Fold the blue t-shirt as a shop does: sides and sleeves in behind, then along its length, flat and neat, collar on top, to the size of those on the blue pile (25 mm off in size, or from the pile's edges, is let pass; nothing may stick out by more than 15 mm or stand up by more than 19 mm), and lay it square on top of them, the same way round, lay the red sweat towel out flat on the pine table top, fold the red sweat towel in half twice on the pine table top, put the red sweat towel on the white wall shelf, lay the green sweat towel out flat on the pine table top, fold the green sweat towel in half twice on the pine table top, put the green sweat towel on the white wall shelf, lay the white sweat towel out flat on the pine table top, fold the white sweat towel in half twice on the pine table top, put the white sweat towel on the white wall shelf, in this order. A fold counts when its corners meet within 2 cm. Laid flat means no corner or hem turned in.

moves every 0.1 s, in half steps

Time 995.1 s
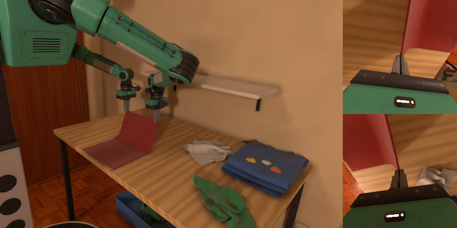C518 R477609534500600500569500573003e504525448 L433607576500600500431500427002e347522598

hold
hold
hold
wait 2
R503498503 L505498509
R505498509 L514498519
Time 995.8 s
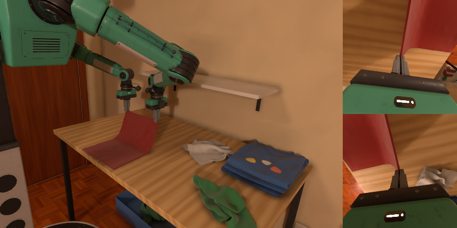C518 R478609534500600500569500573003e504525449 L434607577500600500431500427002e348522598

R506498511 L516498522
R506498511501502498500 L515498520
L508496512
hold
hold
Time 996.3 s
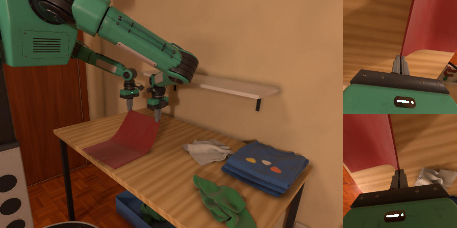C518 R479609537500600500569500572003e504525450 L437607581500600500431500427002e350522598

L499498497
hold
hold
hold
R500498500 L501500498
hold
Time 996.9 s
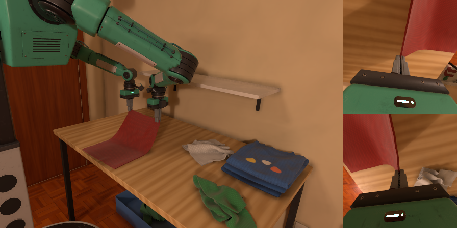C518 R479609537500600500569500572003e504525450 L437608581500600500431500427002e350522598

hold
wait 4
R490488489501500498500 L489488491503500499500
R481478479503500497500 L478476480504500495500
R472470470507500494500 L468470469507500494500
R462470462508500492500 L459470458508500492500
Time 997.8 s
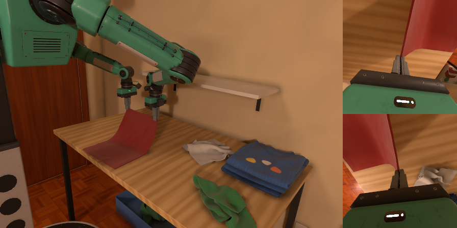C518 R476605533502600503569496572003e505524446 L433604577503600503431504427002e346521599

R459476458508500491500 L458476456508500492500
R461484459508500491500 L459484458508500492500
R462496462508500492500 L460496461508500492500
R462508462507500494500 L460506461507500494500e478506499
R462520462505500493500 L461518459507500494500
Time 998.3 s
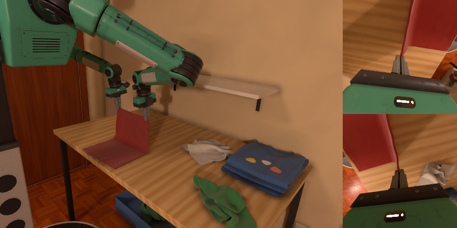C518 R465602522510599511568486572003e506525438 L422601566510599510432514428002e337521600

R462532462505500493500 L463530460507500494500
R462540462507500494500e489524486 L462540462507500494500
R462546462507500494500 L461546464507500494500
R464546462507500494500 L462546462507500494500
R464546462507500494500 L462546462507500494500
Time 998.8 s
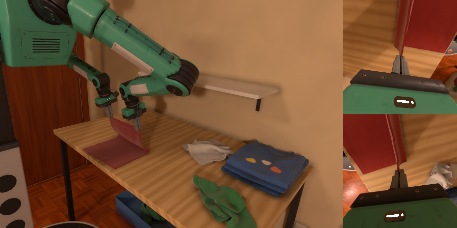C518 R455613513515598516567478571003e503532434 L412612556515598516433522429002e331529597

R464546462507500494500 L464544462508502492500
R465542465505500493500 L465542465507502494500
R467542466506500492500 L464540467505500493500
R467542466508500492500 L465542465505500493500
R467544466507500494500 L467542466507500494500e488528477
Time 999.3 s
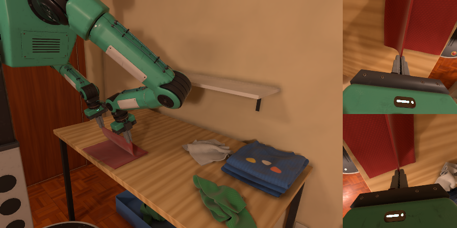C518 R446625503521595521566470569003e496541429 L403624547521596521434529431002e326538591

R469542467507500494500 L469542467507500494500e492526479
R474534474 L473534473504500495500
R480526480503500497500 L479524482503500497500
R489512491 L491512492
hold
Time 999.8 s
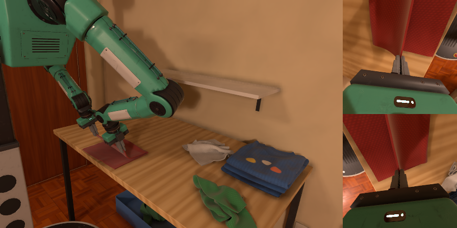C518 R440634497524594525565466568003e491547426 L397632541524594525435534432002e323543586

hold
hold
hold
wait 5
R498502495501500498500 L496500494501500498500
R494504489 L492502488
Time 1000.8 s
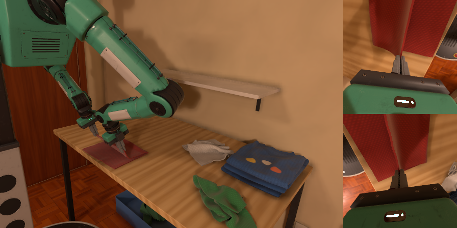C518 R440634497524594525565466568003e491547425 L397633541524594525435534432002e323543586

R490506483 L488506482503500499500
R487508479503500499500 L486508477503500497500
R486508477503500497500 L486510477
R488508477e496504494 L486510477
R487510479 L486510477503500499500
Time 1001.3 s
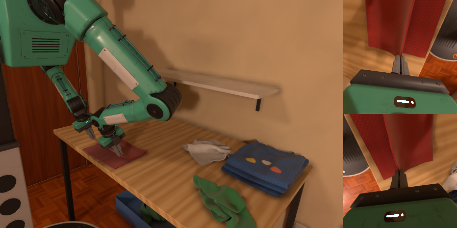C518 R437636492525593526565464567003e490549423 L394635535525593526436536432002e322547583

R489512480501500498500 L484510476503500497500
R487512479503500497500 L485510478
R487510479 L485510478
R488512477503500497500 L486512477503500497500
R489512480 L488512477
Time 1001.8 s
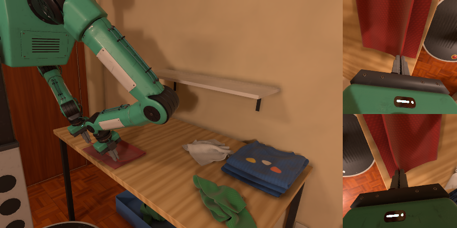C518 R434639487526592528564462566003e487551420 L390638529527592528436539433002e321551579

R489514480502500496500 L487514479503500497500e503510488
R489514480 L486512481
R489512484503498499500 L487510484
R491506490503500499500 L492508488501500498500
R495504491501500498500 L496504494
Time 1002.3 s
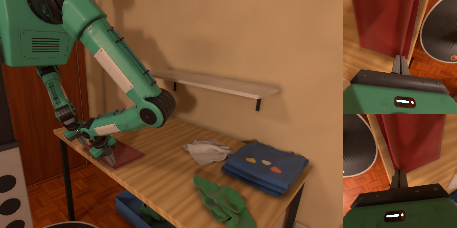C518 R431643482528591529563460566003e485553417 L387642525528591529437540434002e321553576

R499500497 L497500497
hold
hold
hold
R497500501 L496500500
R494500504 L491500500
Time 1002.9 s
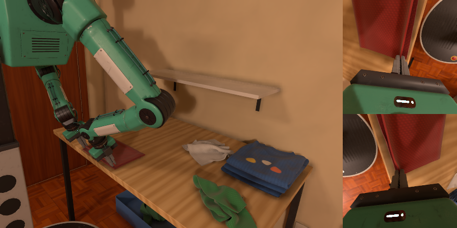C518 R431643482528591529563459566003e485553417 L387642524528591529437541434002e320553575

L493500501
R497500501
hold
L498498499
hold
hold
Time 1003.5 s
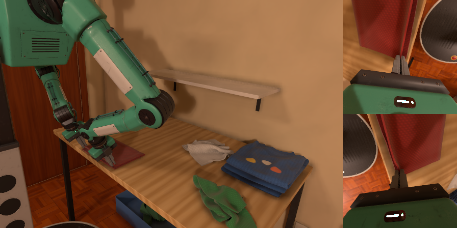C518 R431643483528591529563459566003e484553418 L386642525528591529437541434002e320553576

R498498499500500500523 L498500499502500501523
hold
hold
hold
hold
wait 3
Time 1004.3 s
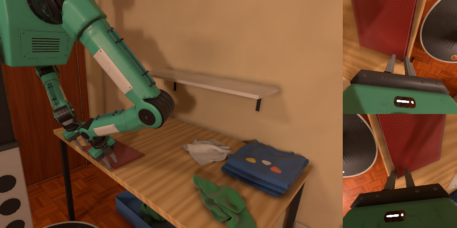C518 R431643483528591529563459566026e484553418 L386642525528591530437541434025e320553575

R495492496 L495492496498500499500
R492484492499500502500 L492482492497500501500
R493474491497500503500 L492474492497500503500
R495468491494500504500e516486503 L494468493496500505500
R496466494493500506500e519484506 L497464497493500506500
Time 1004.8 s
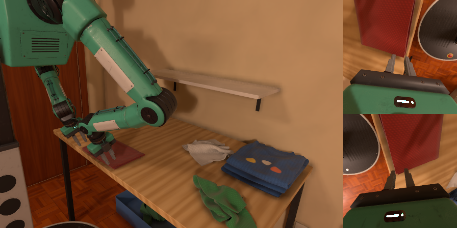C518 R429637481525593527564463567026e486552417 L385636523526593527436537433025e319552577

R498466499492500508500 L498466499492500508500
R499470502493500506500 L500472500493500506500
R500478500496500505500 L502478501496500505500
R500488500 L500488500
hold
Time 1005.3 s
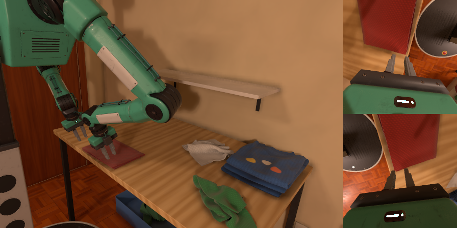C518 R429632482521595523565469569026e489549418 L385631524522595523434531431025e319549580

hold
hold
R501496498499508502516 L513494506497492501510
R503494499500514504500 L529490513494482499500
R503492497501522507500 L548486519491474500500e526498505
R504490495502528510500 L562484523488468502500e535500504
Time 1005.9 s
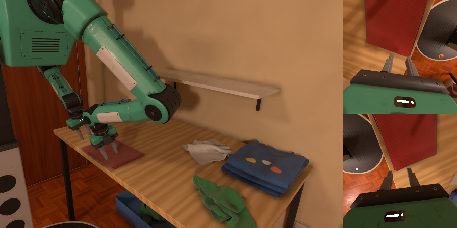C518 R430631482520596521573471562042e489549416 L391629526519596521443528423035e322549581

R505490498502530510500 L569482521487464501500e538502499
R505492498502530510500 L567484516487464501500
R503492497502530510500 L564486513488464502500
R503492499500530509500 L563490510488464502500
R503496499500530509500 L565494506487464499500
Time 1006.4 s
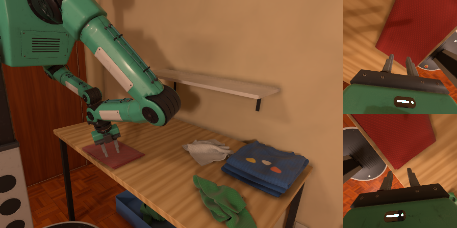C518 R432629481517597516590478538042e488549411 L410625531511598514472516405035e332551578

R503498499502530510500 L561496500489464500500
R503498499500532509500 L560498498491464500500
R502500501500532509500e496504494 L563500495493464501500
R504502502501532507500 L564502493496464500500
R504502500499532506500 L563504490496462500500
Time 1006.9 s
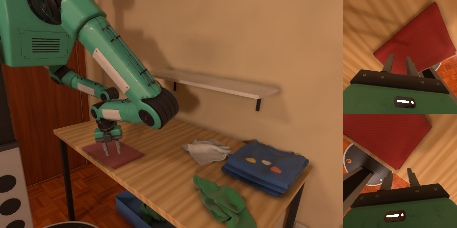C518 R433629482513598512599486509042e486550408 L427625530507599509506508401035e343557570

R504502500499532506500 L565504487496462500500e555514463
R502504501501532507500 L564506482496462500500e559510460
R502506501501534507500 L563506480494462499500
R502506501499534506500 L559508475493464501500
R501506503500532509500 L553508473495464502500
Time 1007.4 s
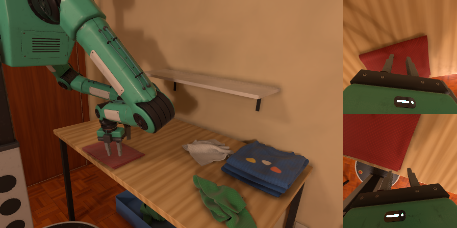C518 R434631482509599508597493478042e483552405 L445628525503600504541503409035e358560558

R498506504502532510500 L549510469498464504500
R499512502502534510500 L546516465502468505500
R497518501503534512500 L542520464503470508500
R498522504505536513500e490504487 L542524464502470510500
R498524504503534512500 L541528466502472510500
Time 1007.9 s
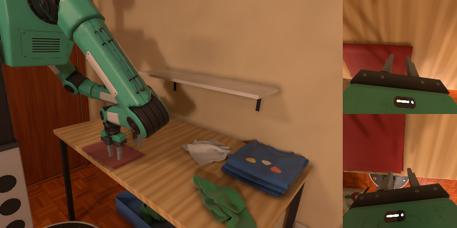C518 R434635483501600509585504448042e480554401 L458633516494600504567507426035e374561542

R497522503504528511500 L532524471500478509500
R497516501503520508500 L520516478502484505500
L507506488502492501500
R496500500 L500500496500498500500
R496500500500500500500 L497498501
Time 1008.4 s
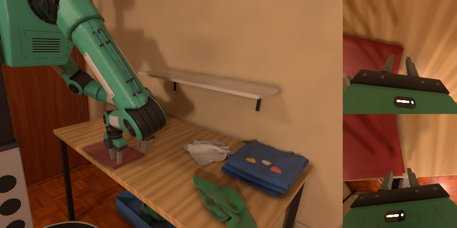C518 R434639483496599511576510435042e477555399 L463638511488599504575511435035e382559532

hold
hold
hold
hold
L497498501
R497498501
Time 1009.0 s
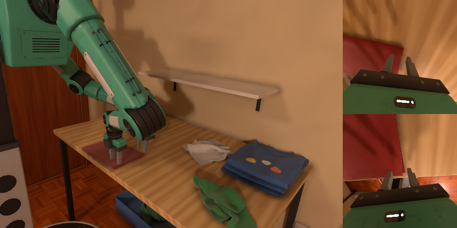C518 R434639483496599511576510435042e477555399 L463637511488599503575511435035e383559532

hold
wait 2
R499506497 L497506501
R499516497 L497516503e506496501
R499524497 L495524502e511492505
R501526498 L497524503e515488506
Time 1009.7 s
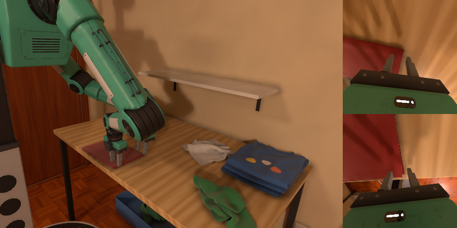C518 R435642483496599511576510435042e477556399 L463641511488599504575511435035e384558533

R501522498 L497522503e514488502
R498518499 L497516501e512490498
R498512499 L496510498e508494497
L498504499
R498504499
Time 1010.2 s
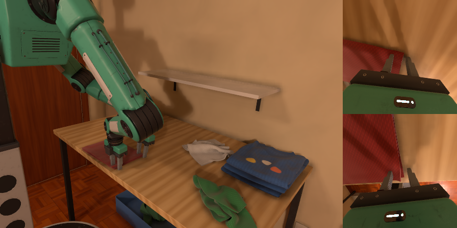C518 R435646483496599511576510435042e476556400 L463645512488599504575511435036e386556533

hold
hold
R498504499500500500492 L498500499500500500492
hold
R499504497499500497492 L498498499501500498492
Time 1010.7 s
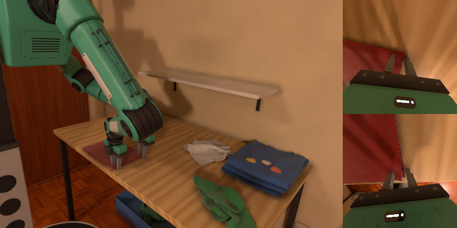C518 R434646483495599512576511435027e476556399 L463645512488599504575511435021e386556533

hold
R502504496498500499492 L496502500500500500492
hold
R499506497499500497492 L497500501500500500494
hold
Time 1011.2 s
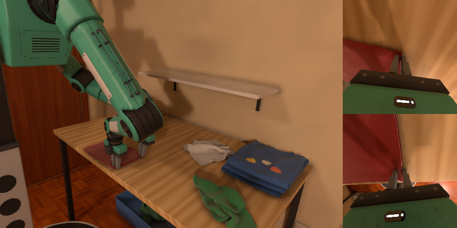C518 R435646483496599512576511435015e476556399 L463645511489599504575511435009e386556533

R498506499498500499493 L495504502500500500496
hold
R498506499498500499496
hold
R498508499500500500497 L497504503500500500497
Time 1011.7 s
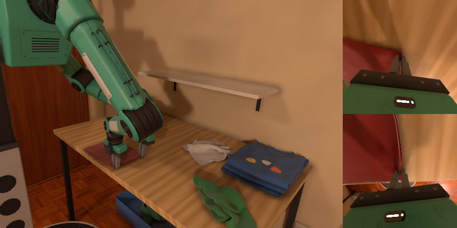C518 R435645483496599511576510435008e476556400 L463645511488599504575511435008e386556533

R498508499
R498508499500500500497 L497506501500500500497
hold
R498510499498500499497
hold
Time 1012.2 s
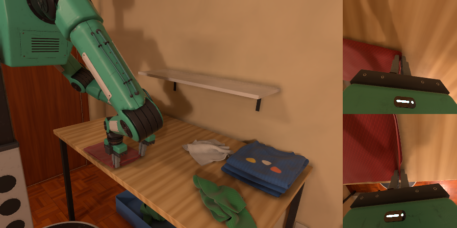C518 R435645483496599511575510435006e476556399 L463644511488599504575512435007e386556533

hold
hold
R495498502499500497500 L491494507499500497500
R488484508497500497500 L484480511497500497500
R478468516495500496500 L477468518493500495500
R471454522494500493500 L471454522493498495500
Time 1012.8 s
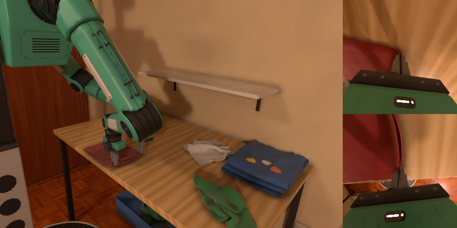C518 R433642484498600509576508435005e475558401 L461640514490600502575509435004e381558539

R465448526494500493497 L465450524494498493500
R465450526494500493500e490516544 L465450526492500492497
R464454528492500492500e489518550 L463452530492500492500
R463456530492500492500 L463454530492500492500
R460456531492500492500 L463456530492500494500e450496550
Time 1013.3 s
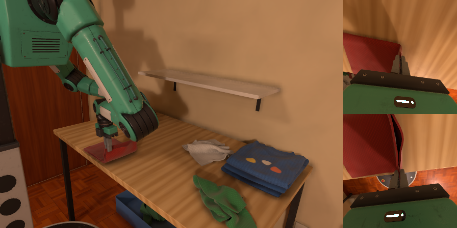C518 R424629492504600503576499435004e471562412 L452627521498600496576499435004e366560553

R460454533492500492500 L460454531492500494500
R460454533492500492500 L460452533494500493500
R460454533492500492500 L458454532494500493500
R458458532492502492500 L459460534492498492500
R460470533493502491500 L460472533492498494500
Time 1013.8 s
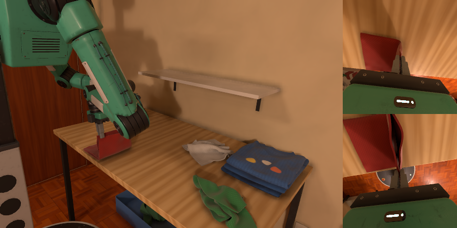C518 R413617501511599496575490435004e463568428 L442615530504599489576490435004e351559565

R460490533493500491500e463510565 L460490531492500492500
R460510531492500492500 L461510529492500492500
R464530528491500492500 L461530529492500492500
R464544528491500492500 L464544528491500492500
R464548528491500490500 L464550528491500490500
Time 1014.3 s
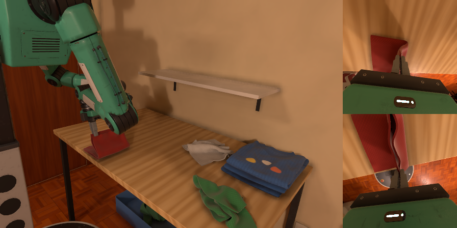C518 R403621510519598488574478436004e451571443 L431620539511598482575480437003e335558570

R465548526493500491500 L464548528491500490500
R467546525493500491500 L465546526491500490500e451496507
R470544524491500490500 L467544525491498490500
R476534520492500492500 L477534518492498492500
R482524512495500496500 L482524512493500495500
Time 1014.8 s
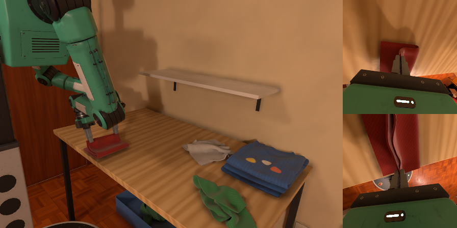C518 R394633517528594481571466438004e438571455 L423632546520595474573468439003e322558570

R492512503 L491512505
R498502499 L498504499501500498500
hold
hold
hold
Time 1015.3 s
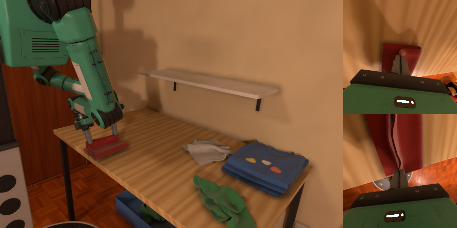C518 R393635518528594480571466438004e436571456 L422634547521594473572466439003e321558570

hold
hold
L502498496
hold
hold
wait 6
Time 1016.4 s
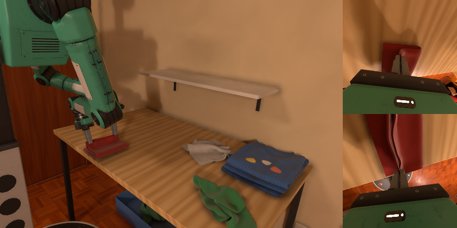C518 R393635518528594480571466438004e436571456 L422634547521594473572466439003e321558570

R506488492502500501500 L503488493501500503500
R513476486505500504500e528498486 L507476490505500504500
R517464481508500508500e541498476 L513462486508500506500
R520454478509498508500 L515452487511500509500
R518448479509498508500 L512448488510500511500
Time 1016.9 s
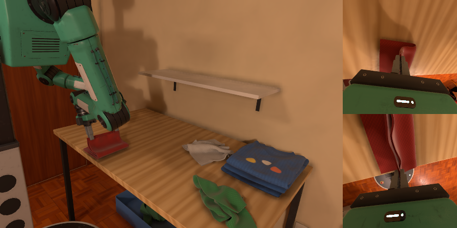C518 R397626514523597487573474437004e444571451 L424625545516597479574475438003e324557571

R513446486509500508500 L508446491510500511500
R504446491509500508500 L502446496509500510500
R497446497509498508500 L498446499509500508500
R493446501508498508500 L493444501508500508500
R489444504506498507500e508496508 L489444504506500507500
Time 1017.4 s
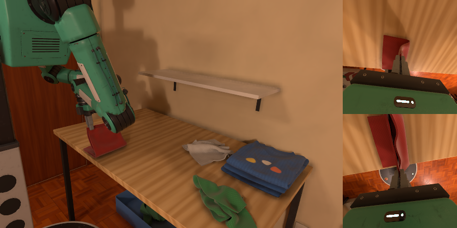C518 R398612513515599495575485436004e449571446 L424610544508599487576485436003e329555574

R486442507506500507500e504496515 L485442509506498507500e509480524
R483444510506500507500 L483442510505498509500
R481444509506498507500 L483442510505500509500
R481444509504498506500 L483444510506500507500
R483444510504500506500e499492528 L482444512506500507500
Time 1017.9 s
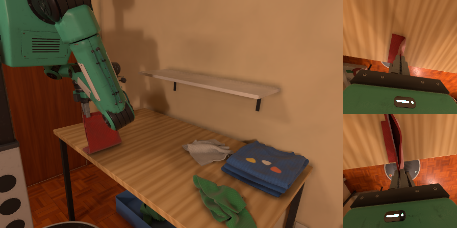C518 R393596516509600499577492436004e448570450 L419595548502600492577493437003e330550580

R482446512506500507500e520478544 L482446512506500507500
R481446514506500507500e534468556 L483446514506500507500
R480444515504500506500e534464563 L483446514504500506500
R483444514504500506500e533460565 L484444513502500505500e504472526
R484446511e530458561 L484446511503500503500e507454540
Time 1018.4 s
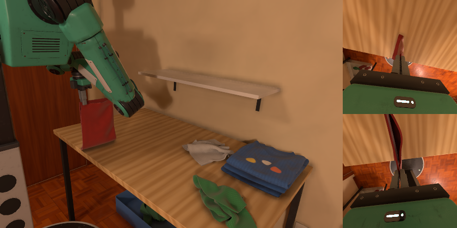C518 R389582520505600504577499436004e455562465 L415580552497600495577499436003e331544586

R487454505501500503500e523462552 L488454508e508448543
R490468502e518470538 L492466503e507454534
R496482500e512482518 L496482500e505474519
Re507494505
R500498496501500503500
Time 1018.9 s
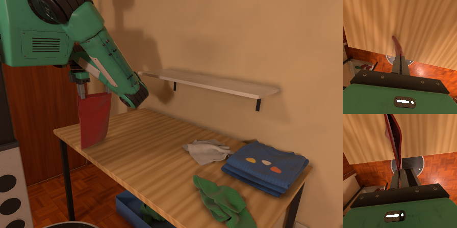C518 R387576521504600503577499436004e458556474 L413575553497600495577500436003e331535593

L502498496
hold
hold
hold
hold
